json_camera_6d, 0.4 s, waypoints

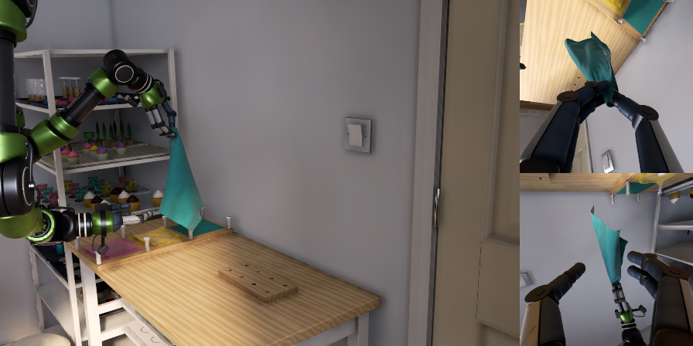R -327 104 1361, 51 -14 85, -86 -10 51, 60, tips 0 -39 145, 12 38 146, -12 38 146. L -259 -121 1487, 37 86 35, 40 -49 78, 0, tips 0 5 146, 12 -3 147, -12 -6 148. Base. Camera 1383, -3 -98 -21
{"right": {"position": [-0.327, 0.104, 1.361], "rotation": [-0.008, 0.985, 0.173, -0.857, -0.096, 0.506], "gripper": 0.060, "thumb": [0.000, -0.039, 0.145], "index": [0.012, 0.038, 0.146], "middle": [-0.012, 0.038, 0.146]}, "left": {"position": [-0.259, -0.121, 1.487], "rotation": [-0.840, 0.150, 0.522, 0.397, -0.487, 0.778], "gripper": 0.000, "thumb": [0.000, 0.005, 0.146], "index": [0.012, -0.003, 0.147], "middle": [-0.012, -0.006, 0.148]}, "base": [0.000, 0.000, 0.000]}

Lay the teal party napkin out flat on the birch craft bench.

{"right": {"position": [-0.325, 0.099, 1.371], "rotation": [-0.006, 0.986, 0.166, -0.856, -0.090, 0.509], "gripper": 0.035, "thumb": [0.000, -0.026, 0.145], "index": [0.012, 0.024, 0.146], "middle": [-0.012, 0.025, 0.147]}, "left": {"position": [-0.254, -0.120, 1.481], "rotation": [-0.867, 0.161, 0.471, 0.344, -0.490, 0.801], "gripper": 0.000, "thumb": [0.000, -0.007, 0.140], "index": [0.012, 0.006, 0.142], "middle": [-0.012, 0.006, 0.143]}, "base": [0.000, 0.000, 0.000]}
